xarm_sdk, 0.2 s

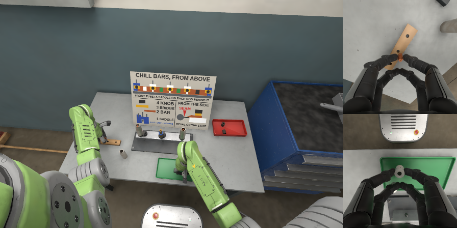R 339 -39 811, 0 0 -100, -1 100 0, 14, tips 18 -15 146, 18 15 146, -18 5 146, -18 -5 146. L 464 435 828, 0 0 -100, -87 -49 0, 9, tips 19 13 146, 18 -12 147, -18 -6 145, -18 6 145. Base. Head 5 55. Camera 104 8 1646, 57 5 -82, 9 -100 0
right.set_servo_cartesian([339.2, -38.7, 811.1, 180.0, 0.0, -179.5])
right.set_gripper_position(92)
right.move_thumb(18.3, -14.8, 146.1)
right.move_index(18.4, 14.8, 145.6)
right.move_middle(-18.4, 5.0, 146.2)
right.move_ring(-18.4, -5.3, 146.1)
left.set_servo_cartesian([464.2, 434.6, 827.8, -179.8, -0.1, -60.6])
left.set_gripper_position(60)
left.move_thumb(18.6, 13.2, 146.2)
left.move_index(18.4, -11.7, 146.9)
left.move_middle(-18.4, -5.7, 145.3)
left.move_ring(-18.4, 5.5, 145.3)
base.move(0.0, 0.0, 0.0)
head.move(4.9, 54.9)

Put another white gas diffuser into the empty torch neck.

right.set_servo_cartesian([346.1, -27.5, 830.6, 180.1, -0.1, -179.5])
right.set_gripper_position(0)
right.move_thumb(18.2, -2.0, 140.7)
right.move_index(18.4, -3.1, 138.3)
right.move_middle(-18.4, -14.9, 135.6)
right.move_ring(-18.4, 13.7, 136.3)
left.set_servo_cartesian([464.3, 434.5, 827.9, -179.8, -0.1, -60.6])
left.set_gripper_position(0)
left.move_thumb(18.6, 3.9, 142.4)
left.move_index(19.4, 1.4, 140.9)
left.move_middle(-18.4, 5.5, 140.0)
left.move_ring(-18.4, -5.8, 139.9)
base.move(0.1, 0.0, 0.0)
head.move(5.0, 54.9)
